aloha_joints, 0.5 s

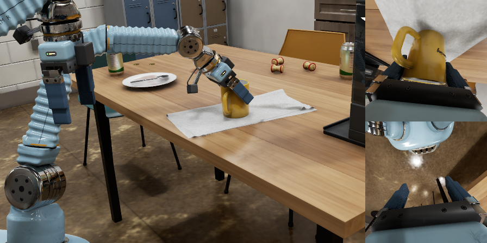R joints -60 18 -5 64 -11 114 51, 312 13 207, 0 0 -100, 0 100 0, 94. L joints -4 8 -28 83 -26 43 17, 549 541 62, 53 36 -77, -56 83 0, 94. Torso joints 238. Camera 680 -667 439, -23 91 -35, 97 21 -8
[-0.072, 0.132, -0.492, 1.457, -0.451, 0.751, 0.301, 1.00, -1.040, 0.313, -0.090, 1.123, -0.190, 1.988, 0.898, 1.00, 0.238]

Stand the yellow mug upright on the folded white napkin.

[-0.093, 0.105, -0.484, 1.440, -0.470, 0.802, 0.309, 1.00, -1.040, 0.314, -0.090, 1.123, -0.190, 1.988, 0.898, 1.00, 0.238]
